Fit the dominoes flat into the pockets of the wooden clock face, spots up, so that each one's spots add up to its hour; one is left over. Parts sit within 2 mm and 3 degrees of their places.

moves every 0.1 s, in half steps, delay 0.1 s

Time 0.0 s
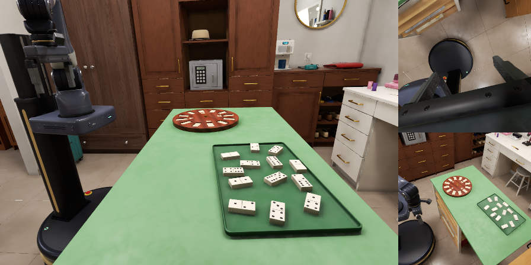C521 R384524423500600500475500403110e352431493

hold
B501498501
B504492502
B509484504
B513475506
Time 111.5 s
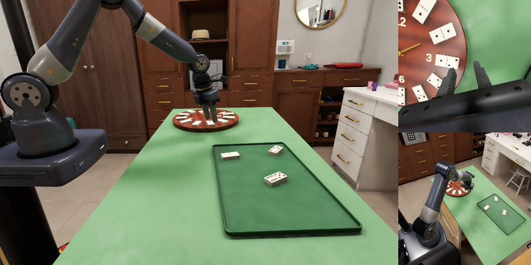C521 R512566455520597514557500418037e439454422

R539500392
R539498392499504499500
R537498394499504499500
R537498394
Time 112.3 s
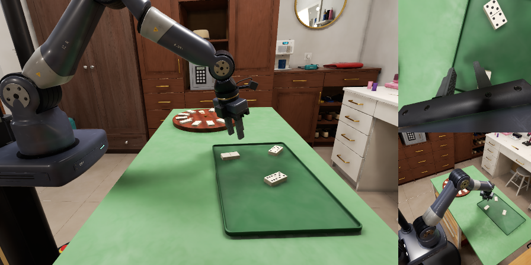C521 R530566408522596514553501415037e448459400

R537498394499504499500
R539502392
R537508394501504499500
R533514404501504499500
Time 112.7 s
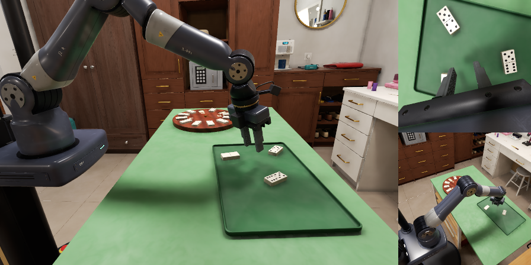C521 R540566382523596514551500414037e454468385

R531518415
R522514435499502499500
R514510457
R506502480
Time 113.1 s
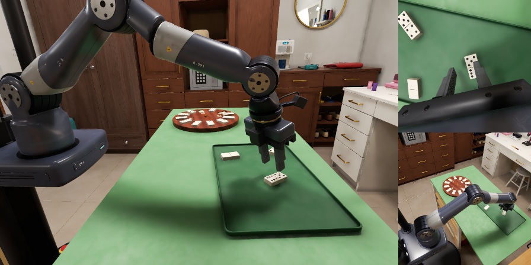C521 R545570366523596514549501413037e458476379

hold
hold
hold
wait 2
R499498501
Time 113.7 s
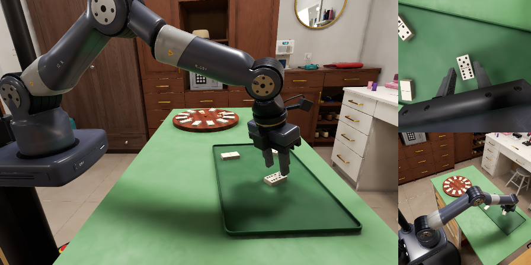C521 R546570364524596513549500413037e458478378

R497498503
hold
hold
hold
R499510499
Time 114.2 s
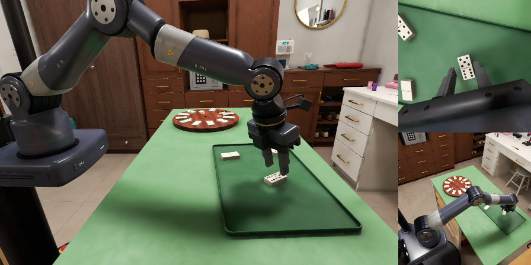C521 R546570364524596513549500413037e458477378

R500522497
R499524499
R499520499
R497514500
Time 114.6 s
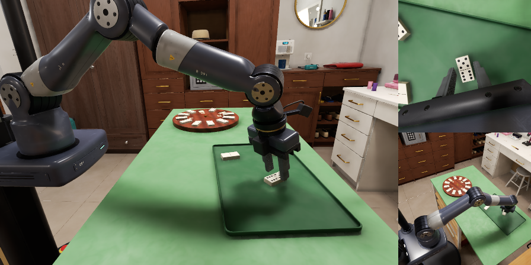C521 R546574364524596513549500413037e459479377

R499508499
hold
hold
R499498501500502500483
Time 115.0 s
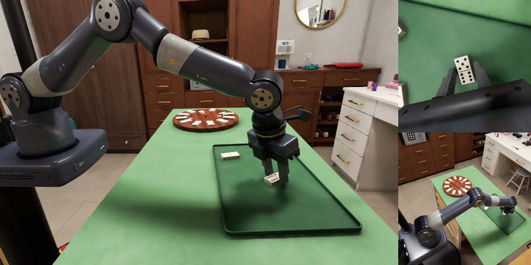C521 R546576364524596513549500413037e460481377

hold
hold
hold
hold
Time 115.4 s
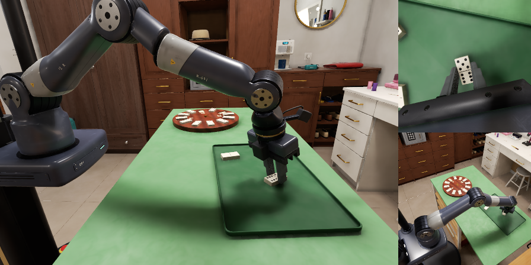C521 R546576364524596513548500412026e460481377

hold
R499484499500500500490
R499468504
R496454521
R493450544
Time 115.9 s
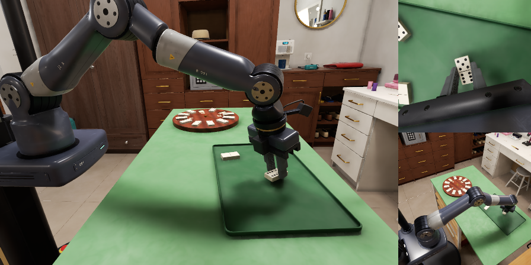C521 R546572365524596513548500412026e459479378

R492458571500498497500
R488472592500496497500
R487486605500496500500
R485492612500496500500
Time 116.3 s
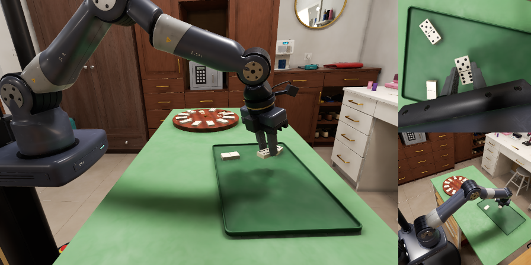C521 R545565381525596513550499413026e456470385

R485496612499496499500
R487496610500496497500
R487498610501496499500
R487498613501494499500
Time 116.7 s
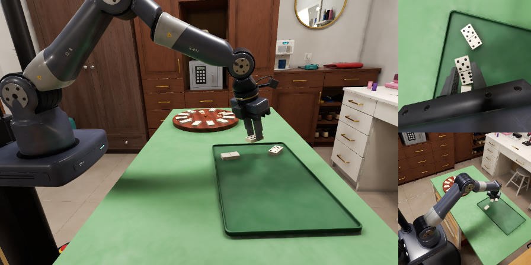C521 R542564406525596513552498415026e453465397

R485498612
R485498612499496499500
R487498610499496499500
R487498610500496497500
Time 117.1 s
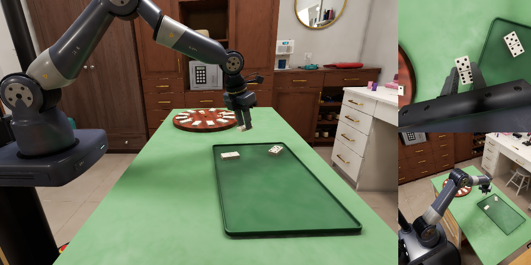C521 R539564430526596513555497416026e452464409

R487496610500496497500
R487496610500496497500
R485498612501496499500
R485498609501496499500
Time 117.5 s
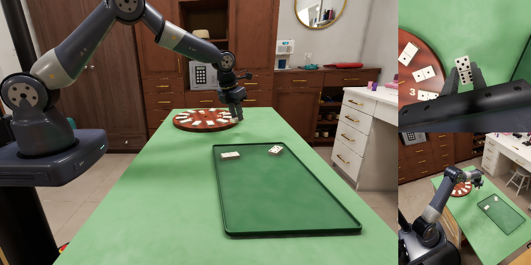C521 R536564455527595514557496418026e450465421

R487496610499496499500
R487498608499496499500
R487498610501496499500
R487498610501496499500
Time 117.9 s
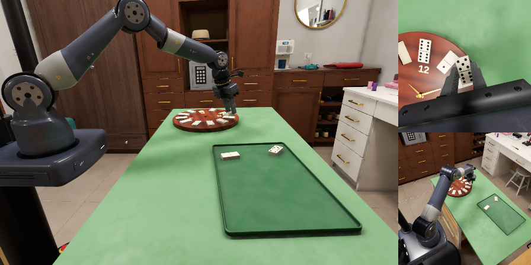C521 R533564482527595514560495420026e449472437

R485500612500496497500
R487504608500496497500
R488510600500496497500
R489514588501496499500
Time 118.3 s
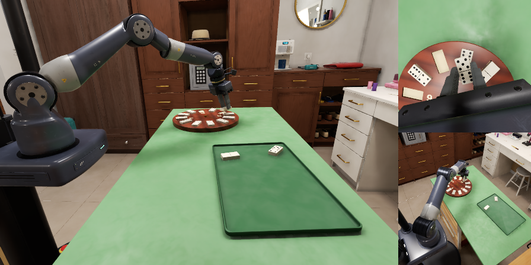C521 R531565503528595514561494421026e449480446

R492510565501496499500
R493506541
R494502520
hold
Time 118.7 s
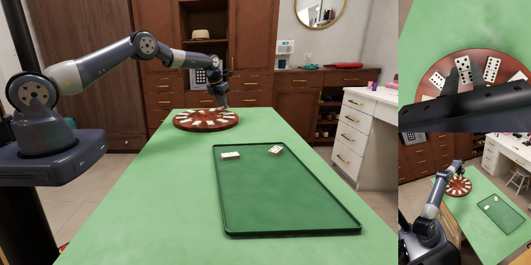C521 R529568516528595515563494423026e448492455

hold
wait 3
R499496496
hold
hold
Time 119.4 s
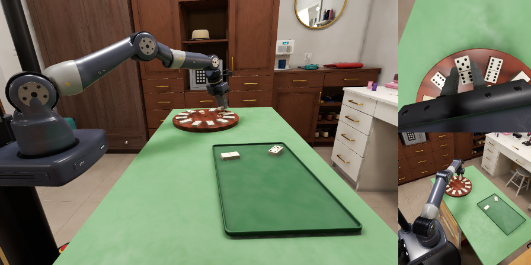C521 R529568516528595515563494423026e448492455

hold
R496508499
R494518497
R494520497
R496514499500502500500
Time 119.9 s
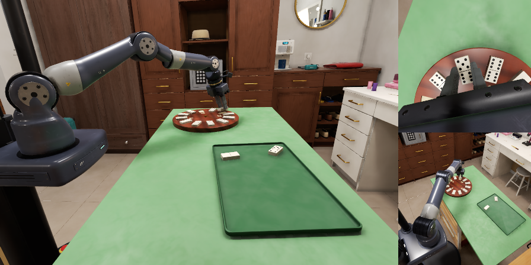C521 R529570516528595515563494423026e449493455

R493506499
R493500499501500504500
R496498499501500507500
R496504499504500510500
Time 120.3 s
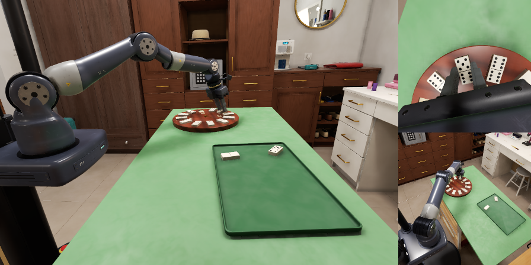C521 R528572516528595515563494422026e449493455

R499504499503500508500
R500502497
hold
hold
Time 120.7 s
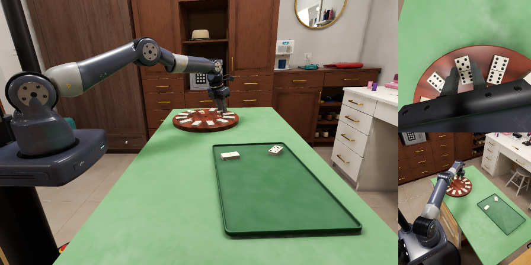C521 R529573516522596517563499422026e450497455

R499500499500500500514
R499500499500500500509
hold
hold
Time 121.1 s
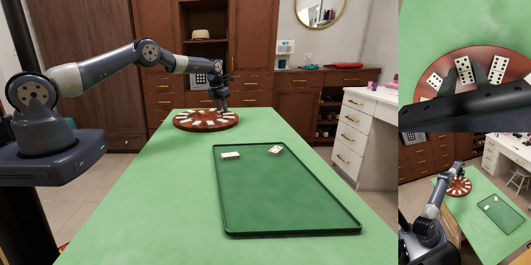C521 R529573516522596516563499422035e451498455

R499490499
R497480497
R500472486
R505468469
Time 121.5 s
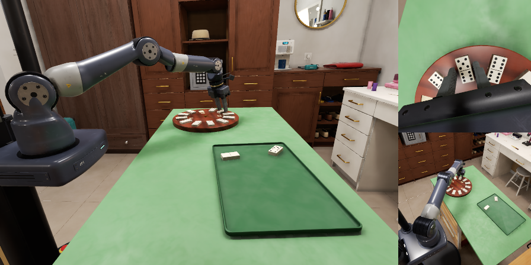C521 R529571515522596517563499422035e450497454

R514472443499498501500
R519480418499496501500
R523488399499496501505
R526492394499496501500
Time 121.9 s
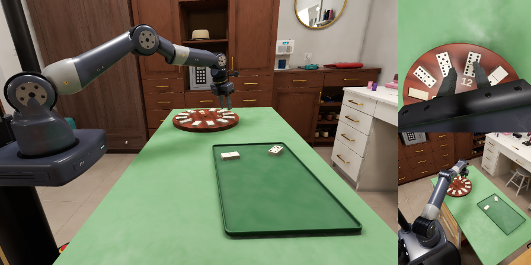C521 R532566502521596516564499423035e451488448

R526496391497494503500
R526498391497494503497
R528498390497496503500
R528498390497496503500
